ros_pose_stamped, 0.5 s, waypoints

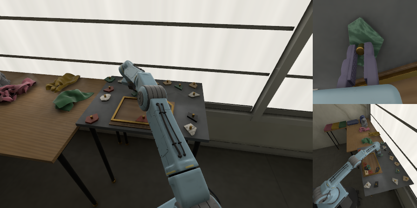R 819 -116 870, 25 -28 -93, -75 -66 0, 12. Base. Head -27 40. Camera 16 146 1446, 68 -35 -64, -45 -89 0
pose: {position: {x: 0.8193, y: -0.1155, z: 0.8699}, orientation: {x: 0.894, y: -0.407, z: 0.174, w: 0.076}}
gripper: {position: 0.0121}
base: {forward: 0.0000, left: 0.0000, turn_left: 0.000}
head: {pan: -0.470, tilt: 0.698}

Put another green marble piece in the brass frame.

pose: {position: {x: 0.8077, y: -0.1106, z: 0.9129}, orientation: {x: 0.884, y: -0.427, z: 0.172, w: 0.080}}
gripper: {position: 0.0079}
